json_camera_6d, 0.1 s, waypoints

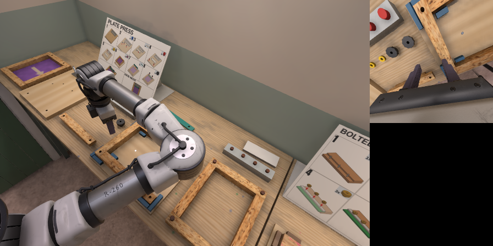R -286 10 707, -9 67 74, 59 63 -50, 52. Base. Camera 644, 8 -66 -74
{"arm": {"position": [-0.286, 0.010, 0.707], "rotation": [0.801, -0.396, 0.449, 0.593, 0.631, -0.500], "gripper": 0.052}, "base": [0.000, 0.000, 0.000]}

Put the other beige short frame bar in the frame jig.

{"arm": {"position": [-0.314, 0.004, 0.709], "rotation": [0.911, -0.248, 0.328, 0.403, 0.703, -0.586], "gripper": 0.052}, "base": [0.000, 0.000, 0.000]}
